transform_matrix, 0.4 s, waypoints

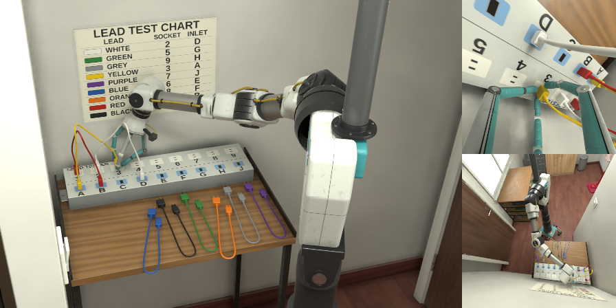R 646 -606 882, 37 9 -93, 83 42 37, 22, tips 0 -10 194, 19 8 197, -20 8 198. Base. Camera 100 1110 2116, 9 -83 -56, -99 -12 3
matrix: -0.421 0.830 0.365 0.646 0.904 0.417 0.095 -0.606 -0.074 0.370 -0.926 0.882; gripper: 0.022; thumb: 0.000 -0.010 0.194; index: 0.019 0.008 0.197; middle: -0.020 0.008 0.198
base: 0.000 0.000 0.000

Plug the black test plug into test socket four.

matrix: -0.421 0.830 0.365 0.636 0.904 0.417 0.094 -0.608 -0.074 0.370 -0.926 0.909
